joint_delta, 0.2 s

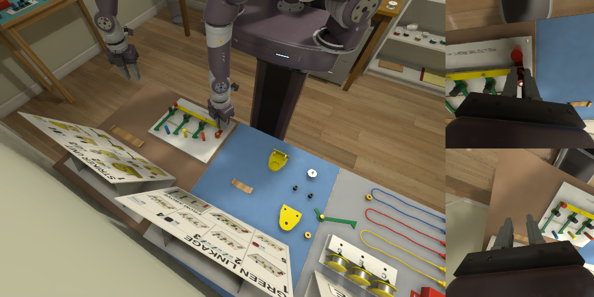R joints 43 27 46 80 0 27 -74, 347 -454 170, 0 0 -100, -52 85 0, 30. L joints -48 63 11 103 -1 2 32, 297 -71 52, 0 0 -100, 29 96 0, 15. Torso joints 842. Base. Camera 742 232 727, -44 -30 -85, -53 85 -3

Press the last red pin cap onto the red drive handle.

L500504501496495498505485 B500500500
